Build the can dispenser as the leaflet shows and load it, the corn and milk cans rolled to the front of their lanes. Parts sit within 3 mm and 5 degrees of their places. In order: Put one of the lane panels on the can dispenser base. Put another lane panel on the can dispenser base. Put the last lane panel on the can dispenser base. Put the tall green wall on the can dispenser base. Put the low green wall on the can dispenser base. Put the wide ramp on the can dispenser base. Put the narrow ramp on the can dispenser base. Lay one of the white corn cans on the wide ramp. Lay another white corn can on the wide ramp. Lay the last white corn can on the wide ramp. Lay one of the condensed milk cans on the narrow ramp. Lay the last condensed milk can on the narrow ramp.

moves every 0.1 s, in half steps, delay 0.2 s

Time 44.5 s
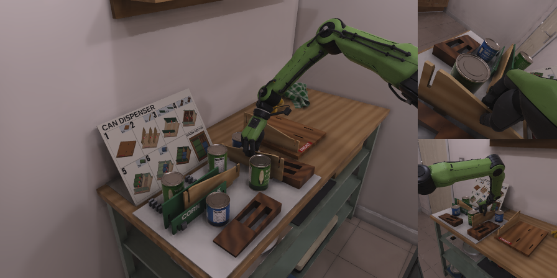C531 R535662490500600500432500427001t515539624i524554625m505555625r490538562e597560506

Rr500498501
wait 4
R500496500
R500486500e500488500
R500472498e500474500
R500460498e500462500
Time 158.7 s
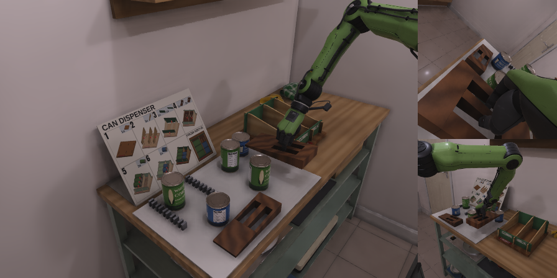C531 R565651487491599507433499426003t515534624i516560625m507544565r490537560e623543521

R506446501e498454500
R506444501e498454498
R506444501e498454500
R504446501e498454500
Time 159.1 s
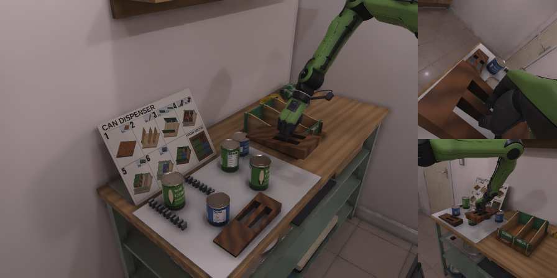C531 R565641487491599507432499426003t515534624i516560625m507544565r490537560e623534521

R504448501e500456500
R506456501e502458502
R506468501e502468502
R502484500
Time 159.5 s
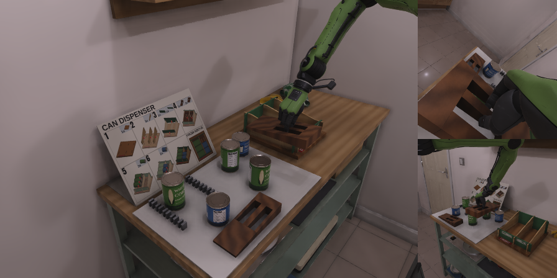C531 R565632487491599507432499426003t515534624i516560625m507544565r490537560e623526521

hold
hold
hold
R500498498
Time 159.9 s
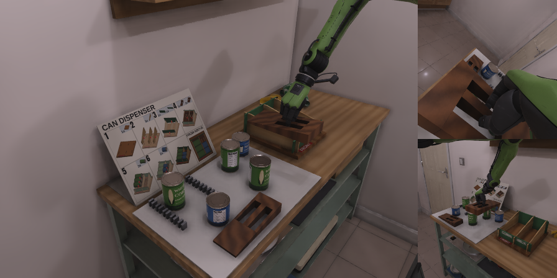C531 R565628487491599508432500427003t515534624i516560625m507544565r490537560e624522521

hold
R499500506500508500500
R495504519499518504500
R492508534499530506500
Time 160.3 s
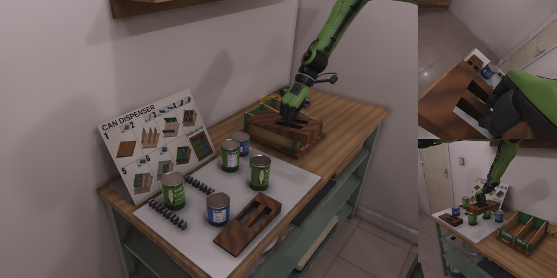C531 R565628487491599508432500426003t515534624i516560625m507544565r490537560e624522521

R494512544499540508500
R493514550500546510500
R491514550500546510500
R490512548498546511500
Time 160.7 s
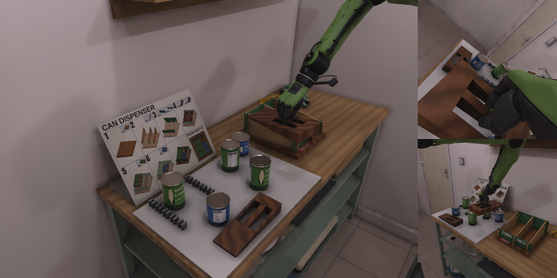C531 R564630494489599509419496442003t515534624i516560625m507544565r490537560e631527522

R492514548498546511500
R492514546499546508500
R494514544499546508500
R490514545500546510500
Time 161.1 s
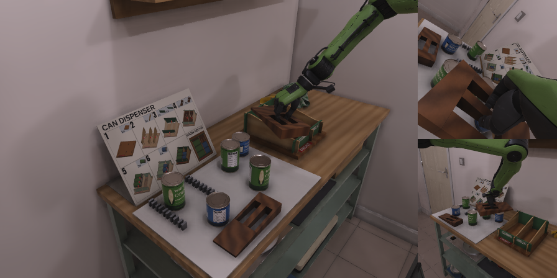C531 R562633506485598512404489473003t515534624i516560625m507544565r490537560e643538521

R488512547500546510500
R488510547497546509500
R488510547499546508500
R487512543499546508500
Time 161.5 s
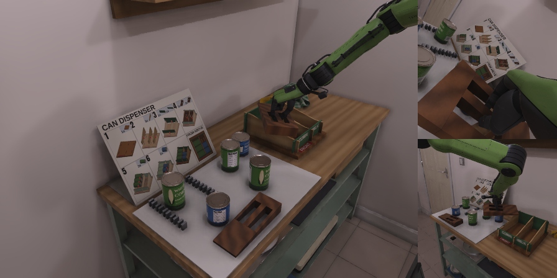C531 R560636517484597517402483507003t515534624i516560625m507544565r490537560e650550518

R487512539499546506500
R487510539497546507500
R485508543497548505500
R486506547499548504500
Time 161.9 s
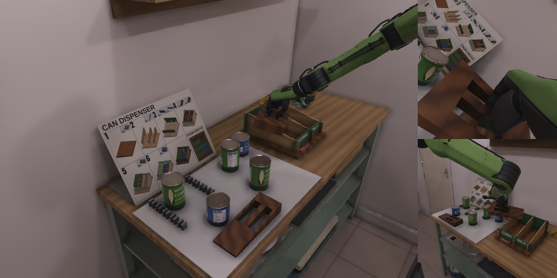C531 R558639527486597520411478540003t515534624i516560625m507544565r490537560e652562513

R486504545498546502500
R487502541496546503500
R490500536496546501500
R495496538496546501500
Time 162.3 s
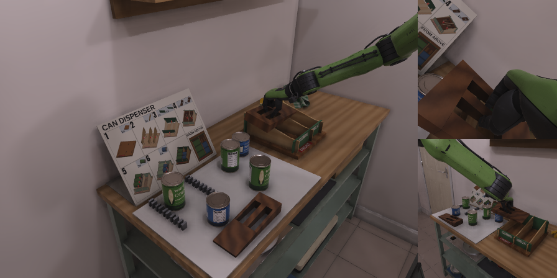C531 R555642538491597522434477572003t515534624i516560625m507544565r490537560e646575505

R497494539496546501500
R499492539496548501500
R500490535494548501500
R503488530494546499500
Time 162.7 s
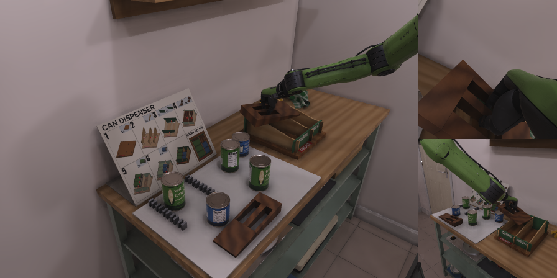C531 R555642546498598520463480591003t515534624i516560625m507544565r490537560e635580500

R505488526494546499500
R508488523494546499500
R510490523492546499500
R512490520492546499500
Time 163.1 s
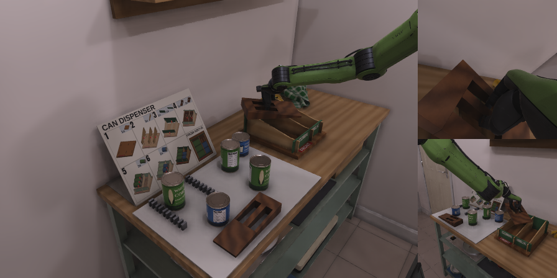C531 R556641553505599515497485599003t515534624i516560625m507544565r490537560e623581497

R513488516492544499500
R512488508494532499500
R506492501498516498500
R504496499
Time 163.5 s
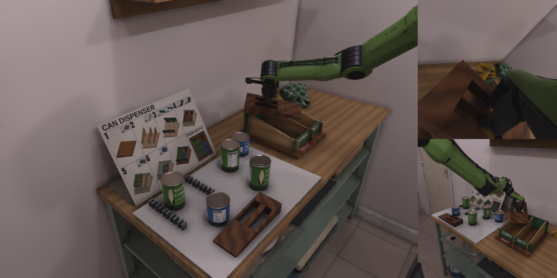C531 R558639557509599507529491595003t515534624i516560625m507544565r490537560e612578496

hold
hold
hold
hold
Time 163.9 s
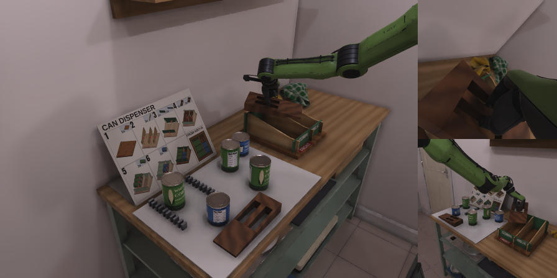C531 R559639557509599505533492594003t515534624i516560625m507544565r490537560e612578496

R498498500
R498498500500500500500
hold
hold
R506492501496518501500
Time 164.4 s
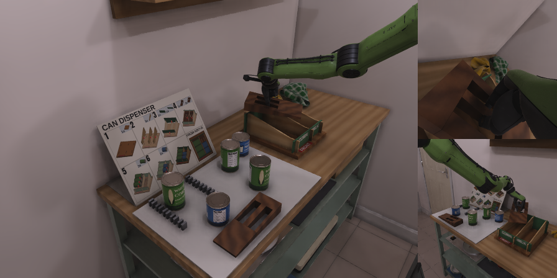C531 R559639557509599505533492594003t515534624i516560625m507544565r490537560e612578496

R514486501494538499500
R518486501492546499500
R522490500492544499500
R522492498494536499500
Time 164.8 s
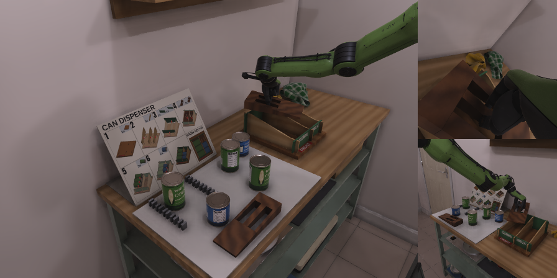C531 R561638557510600502545494589003t515534624i516560625m507544565r490537560e607576495

R519492494496526499500
R511494496498514498500
hold
hold
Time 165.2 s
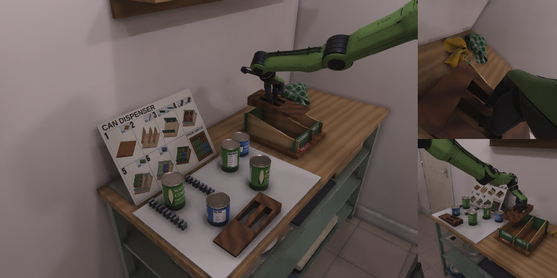C531 R565637556510599494567498574003t515534624i516560625m507544565r490537560e599570495

hold
R506500501502502500500
R513502502504504499500
hold
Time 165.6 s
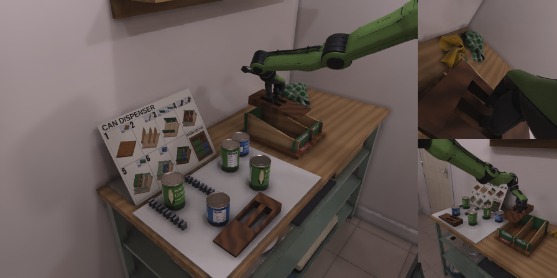C531 R565637556510599493569498573003t515534624i516560625m507544565r490537560e599570495

hold
R500498500
hold
hold
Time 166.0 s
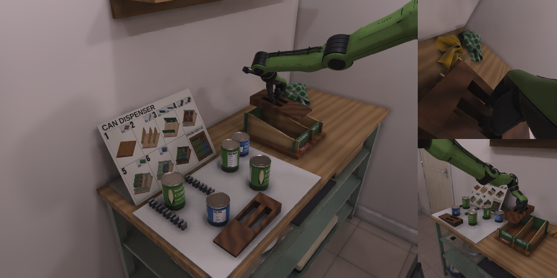C531 R567637557511599495570496571003t515534624i516560625m507544565r490537560e600570495

R502508498e498508500
R502524498e498524500
R500538498e498536500
R498540500e498540500
R498530500e498536502
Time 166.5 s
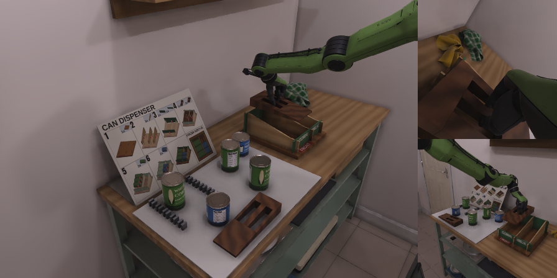C531 R567641556511599495570496571003t515534624i516560625m507544565r490537560e600575495

R500514500e500522502
Re498506500
hold
hold
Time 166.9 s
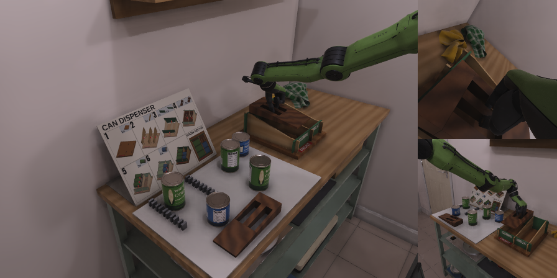C531 R567647557511599495570496571003t515534624i516560625m507544565r490537560e600580495

hold
hold
hold
R500500500
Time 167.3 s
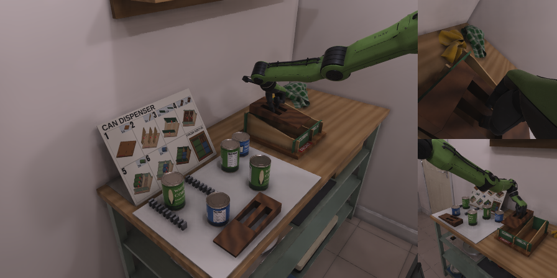C531 R567647557511599495570496571003t515534624i516560625m507544565r490537560e600579495

R500502498e498506500
R500506498e498510500
R500506500e498510500
R500506500e498508500
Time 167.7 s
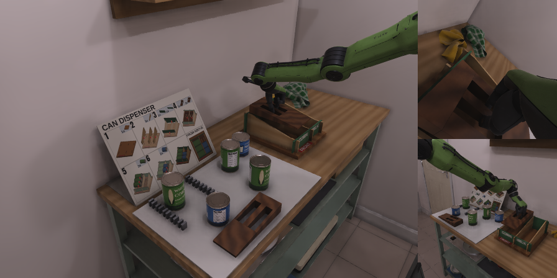C531 R567648557511599495570496571003t515534624i516560625m507544565r490537560e600580495

R500504500e498506500
R502504498e498508500
Re498504500
R500500500
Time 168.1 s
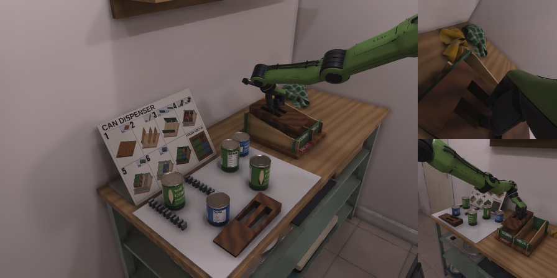C531 R567649557511599495570496571003t515534624i516560625m507544565r490537560e600582495

R500498500
hold
hold
hold
R500506500e498510500
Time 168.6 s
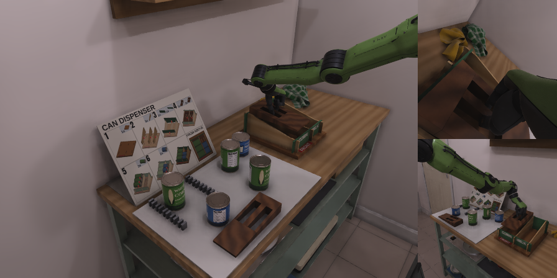C531 R567650557511599495570496571003t515534624i516560625m507544565r490537560e600582495

R500520500e498524500
R500532500e498534500
R498532500e498536500
R500520498e498528500
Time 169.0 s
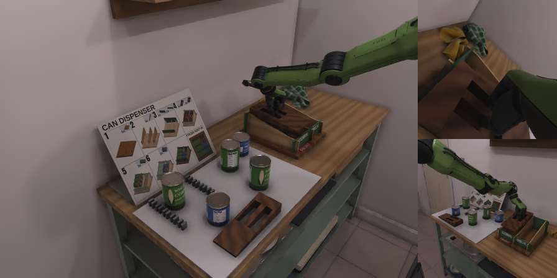C531 R567652557511599495570496571003t515534624i516560625m507544565r490537560e600584495

Re498510500
R502498500
hold
hold
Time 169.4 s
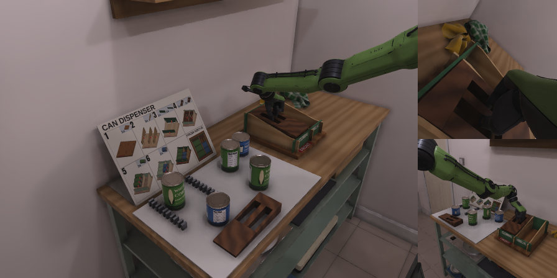C531 R567657557511599495570496571003t515534624i516560625m507544565r490537560e600590495

hold
R496490501
R494482501
R496484503
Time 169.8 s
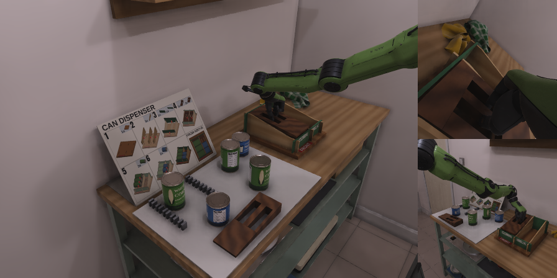C531 R567657557511599495570496571003t515534624i516560625m507544565r490537560e600589495

R500492500
hold
hold
hold
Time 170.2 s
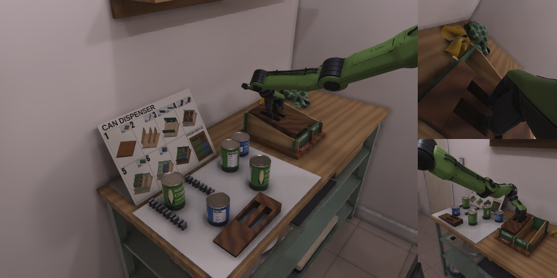C531 R566655557511599495570496571003t515534624i516560625m507544565r490537560e600589495

hold
hold
R500498498
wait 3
R500504500e498506500
R500514500e498518500
R500526498e498528500
R500526500e498530500
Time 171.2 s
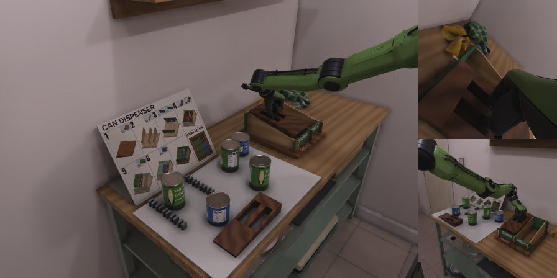C531 R567656557511599495570496571003t515534624i516560625m507544565r490537560e600590495

R500516500e498520500
Re500508500
hold
hold
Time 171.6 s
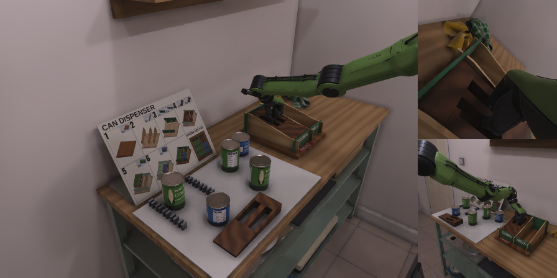C531 R566661557511599495570496571003t515534624i516560625m507544565r490537560e600594495

hold
hold
R500504498e498506500
R500518498e498520500
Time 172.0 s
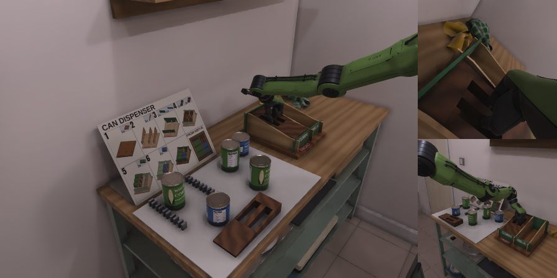C531 R566660557511599495570496571003t515534624i516560625m507544565r490537560e600594496

R500534498e498534500
R500544500e498540498
R500546500e498540498
R500538500e498540500
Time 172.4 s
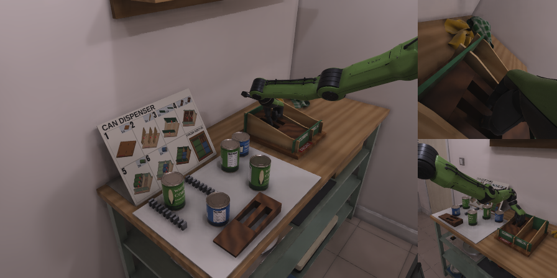C531 R566666557511599495570496571003t515534624i516560625m507544565r490537560e600601495

R500524500e500536502
Re500518502
R500500500
hold
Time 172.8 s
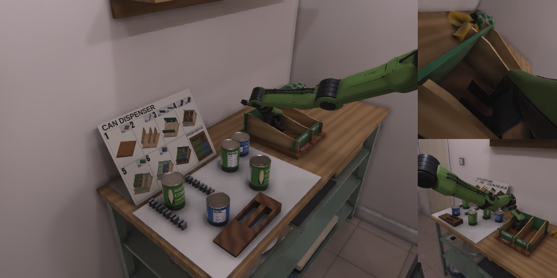C531 R566673557511599495570496571003t515534624i516560625m507544565r490537560e600607496

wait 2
R500502498t503522491i504477491
Rt500504499i500496499
Rt500499500i499501500
Rt500497500i499502500
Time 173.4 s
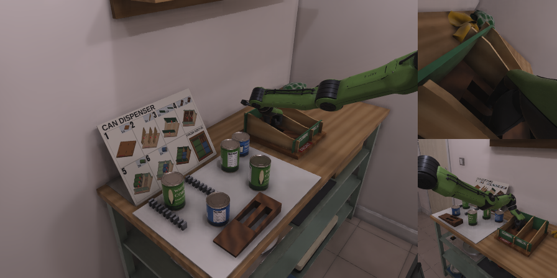C531 R566673557511599495570496571003t515534624i516561625m507544565r490537560e600607495

Rt500497500i500503500
hold
hold
Rt500498500i499499500m500500502r500501502
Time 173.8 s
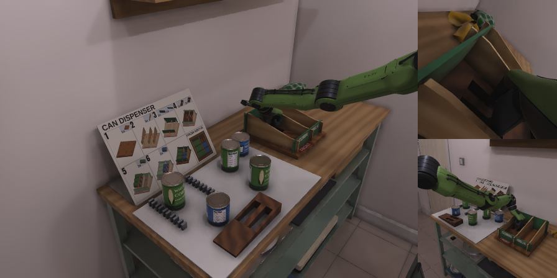C531 R566673557511599495570496571009t515531624i516565626m507544565r490537560e600607495

Rt500499500r500502504
Rm500498504
R500498500m500498504r500502504
Rm500499504
Rr500501501
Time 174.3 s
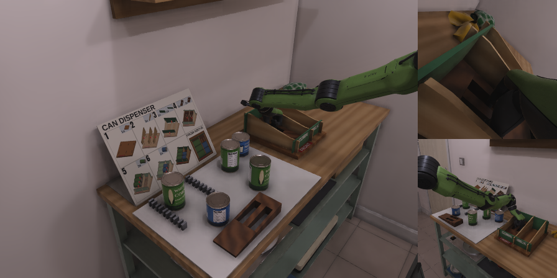C531 R566673557511599495570496571009t515529624i515564626m507543568r490538563e600607495

hold
Rm499501501
R500498500m499501501
R500488500m500501501e498490500
R500474500m500501502e498476500
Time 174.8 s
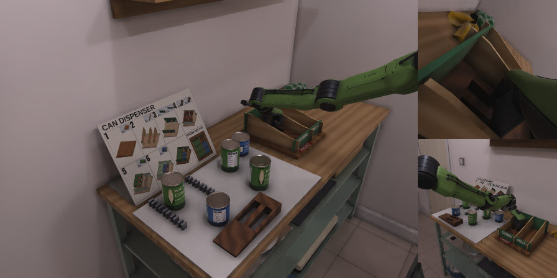C531 R566673557511599495570496571009t515529624i515564626m506542572r490540565e600607495

R502460498e500462500
R502450498r500500501e500454500
R502442498m500500501e500452502
R502448500e500452502
